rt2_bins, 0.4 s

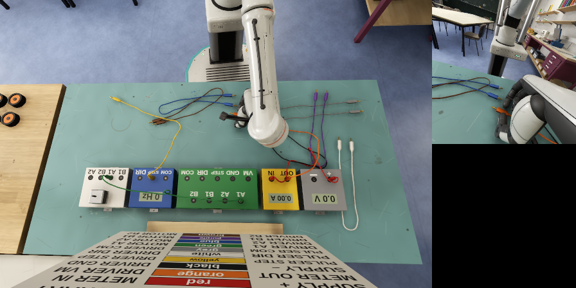R 613 -19 0, -10 -28 -96, -94 33 0, 5, tips 25 48 154, 26 86 156, 9 62 106, -14 57 94, -30 56 84. Base. Camera 983 -98 774, -32 -2 -95, 7 100 -5

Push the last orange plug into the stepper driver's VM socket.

0 128 128 126 128 128 128 249 128 130 128 128 126 128 128 128 128 128 128 128 128 128 128 128 128 128
